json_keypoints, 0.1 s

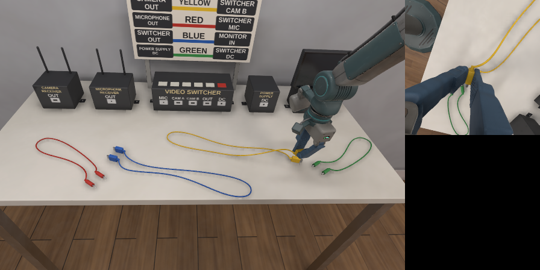R 515 264 88, 5 3 -100, 85 53 6, 11. Base. Camera -98 423 637, 71 19 -68, 30 -95 5
{"arm": {"points": [509.9, 260.5, 207.8, 502.4, 256.4, 87.2, 528.4, 272.5, 88.9]}, "base": [0.0, 0.0, 0.000]}

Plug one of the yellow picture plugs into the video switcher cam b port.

{"arm": {"points": [516.4, 261.9, 220.9, 510.4, 257.6, 100.4, 530.4, 274.0, 101.6]}}
